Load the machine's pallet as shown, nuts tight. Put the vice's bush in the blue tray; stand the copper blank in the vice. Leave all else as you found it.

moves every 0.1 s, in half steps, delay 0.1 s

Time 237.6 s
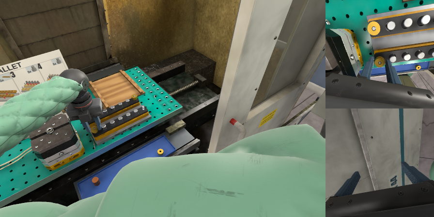C545 R631712354452557567534582454110e754601330 L432639372500600499592501538031e409556250

L501496499500384500500e504514504
L501496499500386500500
L501496499500384500500
L503498500500382500500e504514504
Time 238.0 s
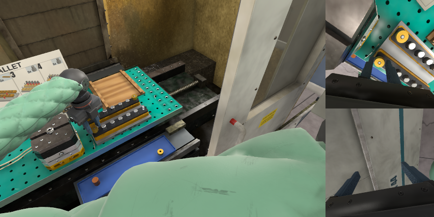C545 R631712354452557567534582454110e754601329 L432639371500600499543501590031e410558250

L503496500500384500500
L503496497500382500500
L503498497500386500500
L501496499500384500500e506518503
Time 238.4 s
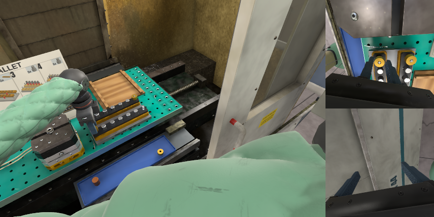C545 R631712354452557567534582454110e754601329 L432639370501600499462501592031e411561249

L503498497500390500500
L501496499500428500500
L504498499
hold
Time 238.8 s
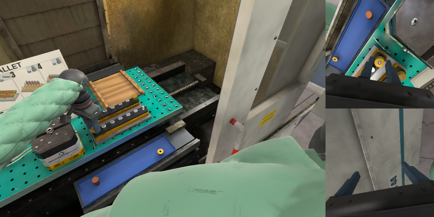C545 R631712354452557567534582454110e754601329 L433639370502600500415502552031e412564248

L503496500500500503469
L501496499
L501498499500500500500
L501498499
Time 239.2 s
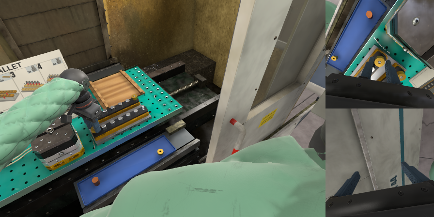C545 R631712354452557567534582454110e754601329 L433639370501600500415501552026e412564249

hold
hold
L501498499500548500500e497492508
L501498499500594500500
L501498499500614500500
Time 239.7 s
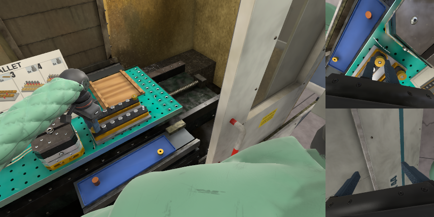C545 R631712354452557567534582454110e754601330 L433639370501600500421501562026e412564249

L501498499500616500500e496486510
L501498499500618500500
L501498499500618500500
L500498500500616500500
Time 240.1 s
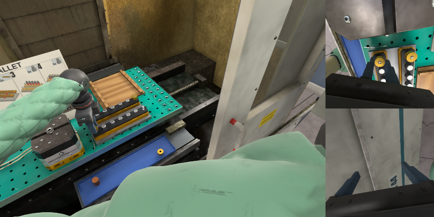C545 R631712354452557567534582454110e754601330 L432639371501600499493501600026e411560250

L500498500500616500500e496486510
L500496500500614500500
L500496500500616500500
L501496501500618500500
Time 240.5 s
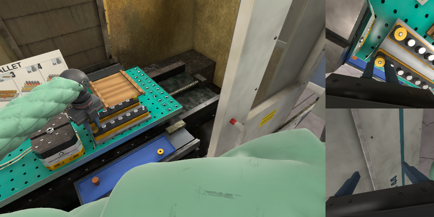C545 R631712354452557567534582454110e754601329 L432639372500600499568501573026e410557250

L501496501500618500500e496486510
L501496501501614501500
L501496501501618501500
L501496501500618500500
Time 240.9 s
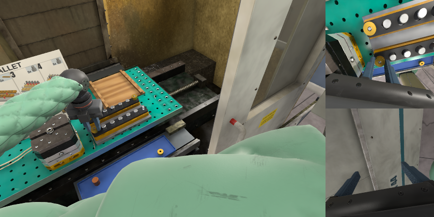C545 R631712354452557567534582454110e754601330 L433639372499600499599501488026e409555251

L503496500500618500500e496484510
L503496500501618499500
L503496500501616499500
L503496500500614500500
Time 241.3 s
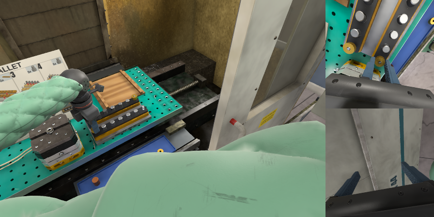C545 R631712354452557567534582454110e754601330 L434639372499600500557501418026e408552252

L503496500500614500500
L503496500500618500500e497488511
L503496500500616500500
L503496500500616500500
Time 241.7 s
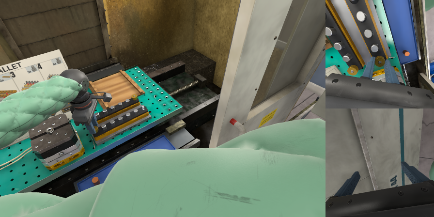C545 R631712354452557567534582454110e754601330 L434639371499600501487501401026e408550252

L503496500500616500500
L504496499500614500500e497486508
L503496497500616500500
L503496497500618500500
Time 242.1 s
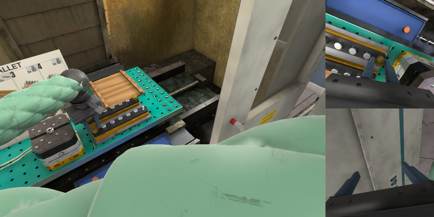C545 R631712354452557567534582454110e754601329 L434639370500600501413501451026e407547254

L503494497500610500500
L501494499500568500500
L501494499500528500500
hold
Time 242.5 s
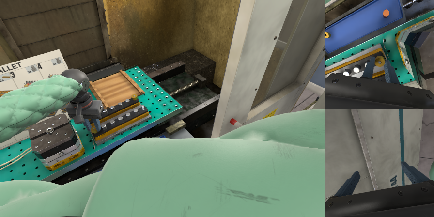C545 R631712354452557567534582454110e754601329 L433639370501600501401501511026e407546254

hold
L501494499500500500514
L501494499500500500506
hold
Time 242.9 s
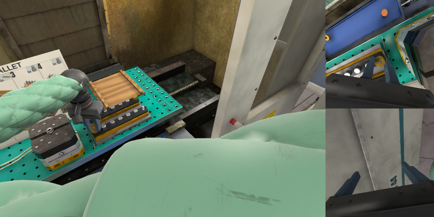C545 R631712354452557567534582454110e754601329 L433639370501600501401501512034e407546254

hold
hold
hold
L503496497
L504484499500498500500
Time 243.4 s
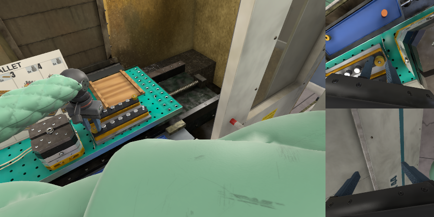C545 R631712354452557567534582454110e754601329 L433639370501600500401501512032e407546254

L507472499500494500500
L520462498500476500500
L534460495500454500500e498492504
L555474494500428500500e500500511
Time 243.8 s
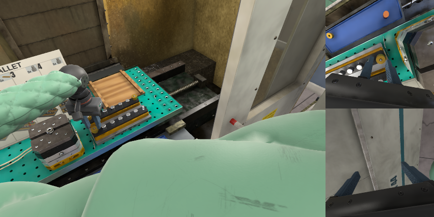C545 R631712354452557567534582454110e754601329 L436634370501600501400501500032e407545253

L568496496500412500506e502514517
L571512496500404500500e505524523
L568518499500400500500
L558522497500402500500
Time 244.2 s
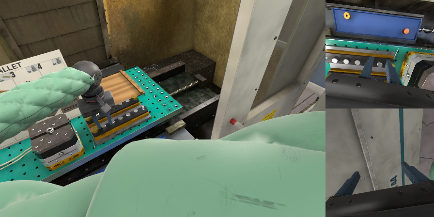C545 R631712354452557567534582454110e754601329 L448633369501600501414501448037e407547255

L557526496500398500500
L552528494500396500500
L550528494500398500500e509534519
L548528495500398500500e509534519
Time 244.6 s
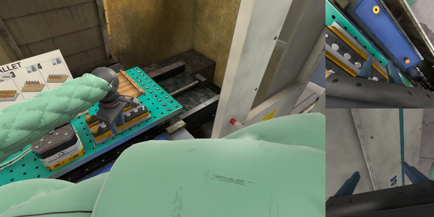C545 R631712354452557567534582454110e754601329 L461639370499600501479501402038e409556258

L548526498500400500500e511538520
L550530497500398500500e514544517
L550530497500394500500
L552534497500394500500
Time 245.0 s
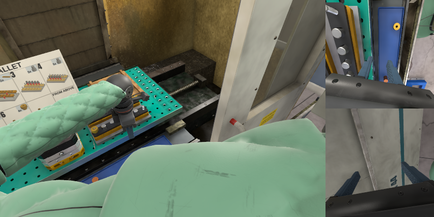C545 R631712354452557567534582454110e754601330 L470646370499600500551501414038e412564261

L551536498500394500500
L554540496500392500500
L552542494500392500500e527558513
L554544496501396501500e528560512
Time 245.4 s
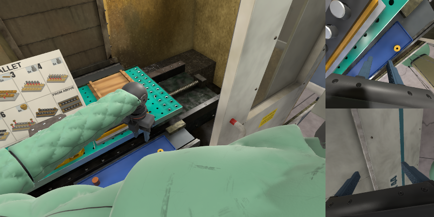C545 R631712354452557567534582454110e754601329 L480654370499600499597501474038e417576264

L554546496501400501500e532564511
L552546494500412500500e534564509
L545542495501430499500e532554511
L537536498501452499500
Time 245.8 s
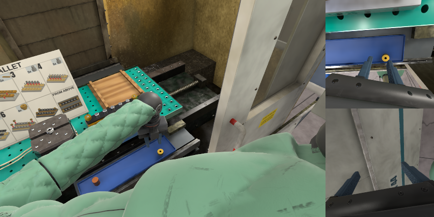C545 R631712354452557567534582454110e754601330 L490664369499600498591501540038e424589265

L523526498500476500500
L511514497500492500500
hold
hold
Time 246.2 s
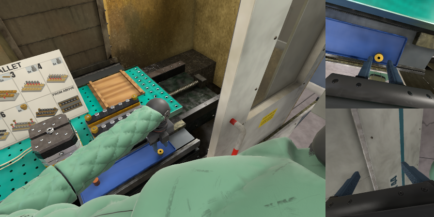C545 R631712354452557567534582454110e754601330 L495669369500600498584501555038e426592266

hold
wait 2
L497498497
hold
hold
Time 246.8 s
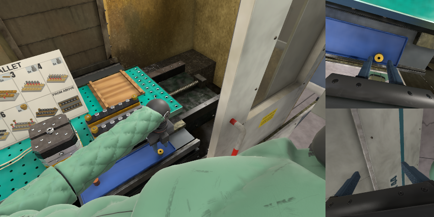C545 R631712354452557567534582454110e754601330 L494669369500600499584501555038e426592266

hold
L499506496
L497514494
L497524494
L500526497
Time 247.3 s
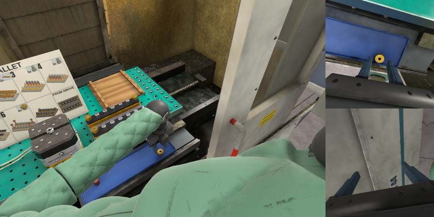C545 R631712354452557567534582454110e754601330 L494672368500600499584501555038e426593265

L500520497
L500512497
hold
L501500499
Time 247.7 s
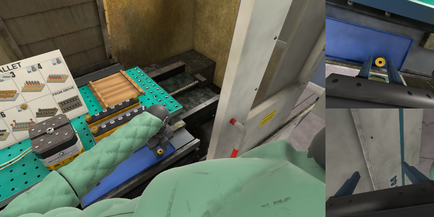C545 R631712354452557567534582454110e754601330 L494676368500600498584501555038e427594265

L501498499501500501462
hold
hold
hold
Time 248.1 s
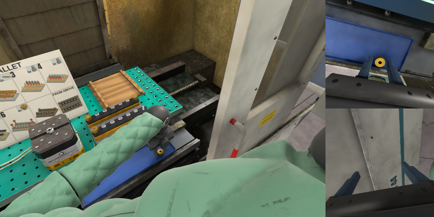C545 R631712354452557567534582454110e754601330 L494676368499600499584501555026e427595265

hold
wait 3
L499486499
L499470499501496499500
L496448504501482499500
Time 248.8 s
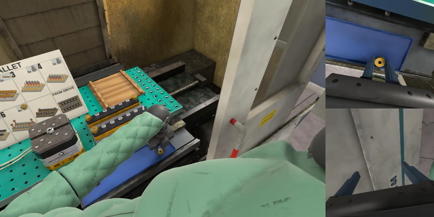C545 R631712354452557567534582454110e754601330 L494673368500600499583501556026e427594264

L493432510500464500500
L491424517499450501500e495490513
L488430522500442500500e498494516
L487436527500438500500e501500516
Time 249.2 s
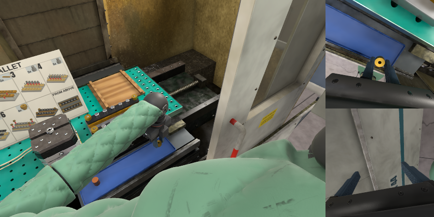C545 R631712354452557567534582454110e754601329 L492661371500600499565501576026e426592265

L487446524500438500500
L487450527500440500500
L485452528500438500500
L484452529500438500500
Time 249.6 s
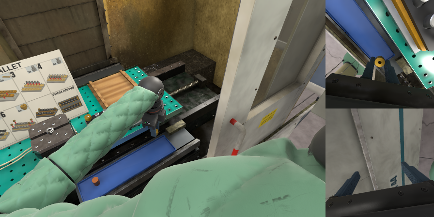C545 R631712354452557567534582454110e754601329 L489649377501600499520501598026e427594268

L482454531500438500500e508508526
L482456536500438500500e509508530
L482458539500438500500e513510534
L479458542500438500500
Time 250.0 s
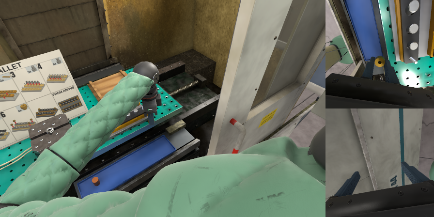C545 R631712354452557567534582454110e754601330 L485640384501600499475501597026e429596273

L476458542501440501500
L475464543501444501500
L475468543500448500500
L476478542500458500500
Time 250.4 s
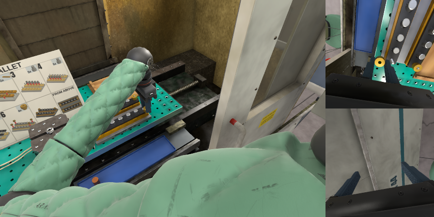C545 R631712354452557567534582454110e754601329 L481633393502600499438501578026e432598280

L479488536501470501500
L485498525501482501500e506500524
L491504514500490500500
L494502506
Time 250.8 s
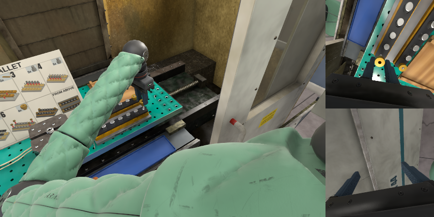C545 R631712354452557567534582454110e754601329 L478632399501600500427501568026e434599284

L497500500
hold
hold
L501498499
L501500499
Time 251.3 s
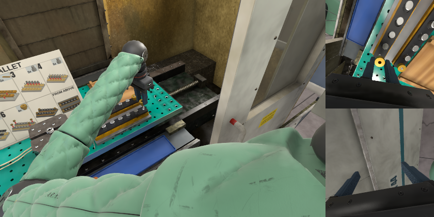C545 R631712354452557567534582454110e754601329 L477633400501600500426501567026e434599285

L499504499
L497508497
L499508496
L500506497
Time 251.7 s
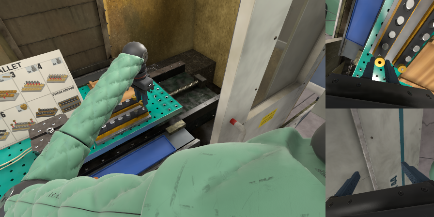C545 R631712354452557567534582454110e754601329 L477634400502600500426501567026e435599285

L500504497
hold
hold
L500506497
L500512497
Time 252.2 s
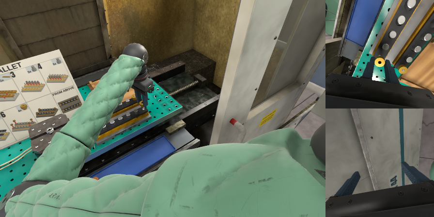C545 R631712354452557567534582454110e754601329 L477635400501600500426501567026e435600285

L500514497
L500512497501508501500
L500506497501546501500
L500502497500588500500e476464509
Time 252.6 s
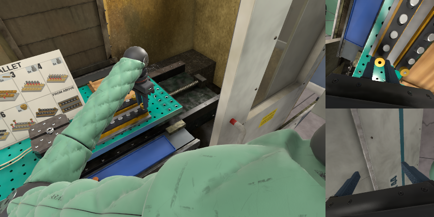C545 R631712354452557567534582454110e754601329 L477638400501600500430501571026e435600284

L500502497500612500500
L500502497500616500500
L500502497500618500500e474456511
L500502497500616500500
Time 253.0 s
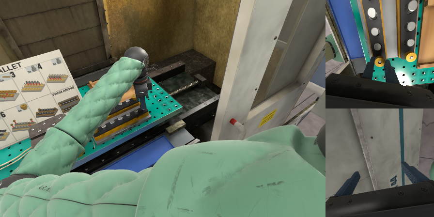C545 R631712354452557567534582454110e754601329 L477638401501600499490501600026e430593285

L500502497500616500500
L500500497500618500500
L500500497500618500500e483462511
L500500497500616500500
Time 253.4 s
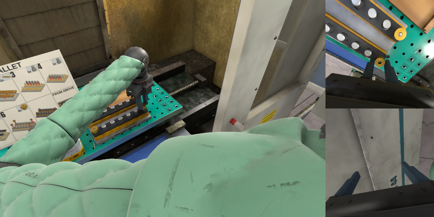C545 R631712354452557567534582454110e754601330 L477638402500600499575501566026e424582287

L500500497500614500500
L499500499500616500500e487466512
L499500499500618500500
L499500499500618500500
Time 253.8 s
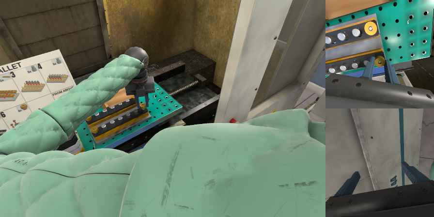C545 R631712354452557567534582454110e754601329 L478638402499600499599501489026e421575289

L499500499500614500500
L499500499500616500500e491470514
L499500499500616500500
L499500499500614500500
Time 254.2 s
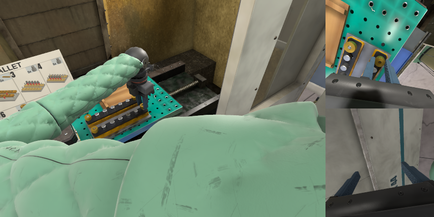C545 R631712354452557567534582454110e754601329 L479638402499600500559501419026e419569291

L499500499500616500500e494472514
L499500499500614500500
L499500499500616500500
L500500500500616500500
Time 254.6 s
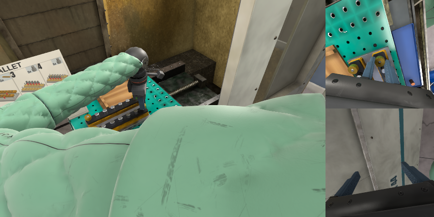C545 R631712354452557567534582454110e754601329 L479638401499600501489501401026e418564292

L500500500500614500500e495474515
L500498500500614500500
L500498500500614500500
L500498500501616501500
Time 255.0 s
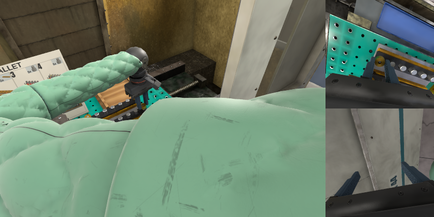C545 R631712354452557567534582454110e754601330 L479638400501600501419501441026e417559294

L500498497501616501500e498474516
L500498497500608500515
L499498499500568500505
L499498499500528500500
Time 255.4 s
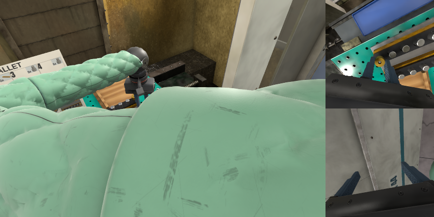C545 R631712354452557567534582454110e754601329 L478639400501600500403501525026e416553296

hold
L500498497501492499500
L500496497503452500500
L502496496501410501500
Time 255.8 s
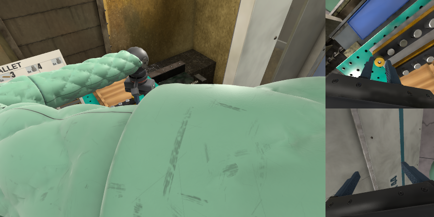C545 R631712354452557567534582454110e754601329 L478639400502600500403501526031e416554295

L502498496500388500500e507522502
L500500497500386500500
L499498499500384500500
L501498499500384500500
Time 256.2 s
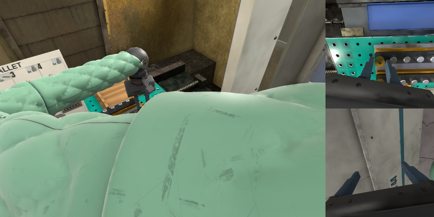C545 R631712354452557567534582454110e754601329 L479639400500600501414501449031e417559294

L500498497500384500500
L500500497500386500500e507522499
L499498496500386500500
L500498497500382500500
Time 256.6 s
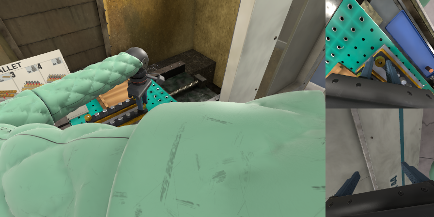C545 R631712354452557567534582454110e754601329 L479639401500600501479501402031e418564292

L500498497500382500500
L499498499500384500500
L499498499500384500500e511528497
L500500497500384500500
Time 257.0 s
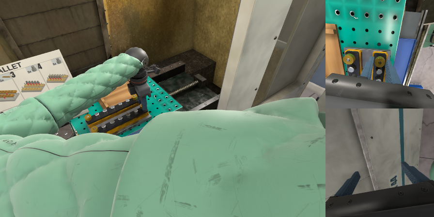C545 R631712354452557567534582454110e754601329 L479639402499600500559501419031e420571290

L500498497500382500500
L500500497500386500500
L500498497500386500500e513530499
L500498497500384500500
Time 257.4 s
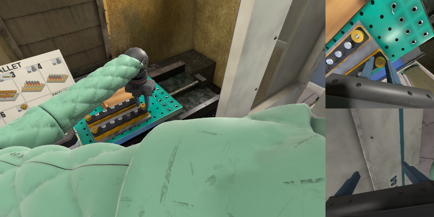C545 R631712354452557567534582454110e754601329 L478639403499600499599501489031e422577288

L500498497500382500500
L500498497500384500500
L500498497500384500500e518534499
L500498497500386500500
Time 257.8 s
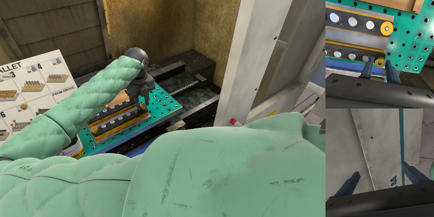C545 R631712354452557567534582454110e754601329 L477639402500600499574501567031e425584287

L500498497500386500500
L502500496500384500500
L501498499500382500500e524540499
L500498497500384500500
